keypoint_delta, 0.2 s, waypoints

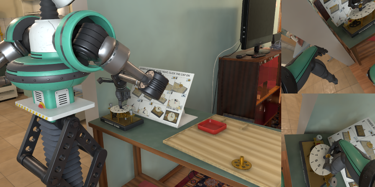R -132 466 1325, 1 100 0, 2 0 100, 5, tips 17 32 106, 18 60 108, 6 44 74, -10 40 66, -21 39 60. L -455 449 1377, 0 100 0, -68 0 -73, 96, tips 15 12 123, 21 -106 124, 4 -106 125, -13 -107 122, -28 -104 102. Base. Camera 1390, -1 29 96, 100 5 0

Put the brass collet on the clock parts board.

R500500500500500505500500495t501508496i502491495m500500497r500500497l500500497 L500500500
